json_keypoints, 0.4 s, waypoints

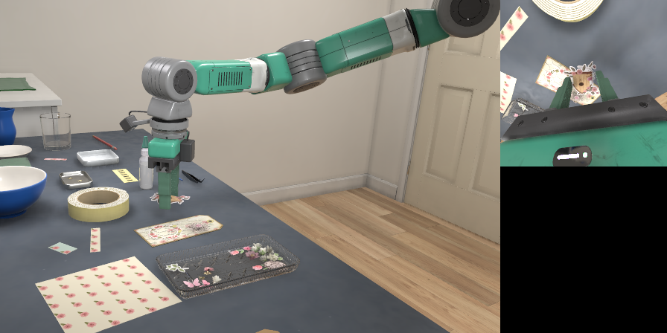R 598 -135 46, 0 0 -100, -61 -80 0, 45. Base. Camera 922 644 378, -52 -80 -30, -85 53 6
{"arm": {"points": [597.8, -134.7, 166.3, 617.5, -109.2, 46.2, 578.2, -161.0, 46.4]}, "base": [0.0, 0.0, 0.000]}

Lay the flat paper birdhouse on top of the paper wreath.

{"arm": {"points": [610.1, -110.7, 164.0, 617.6, -79.4, 43.9, 602.5, -142.4, 44.0]}, "base": [0.0, 0.7, 0.000]}
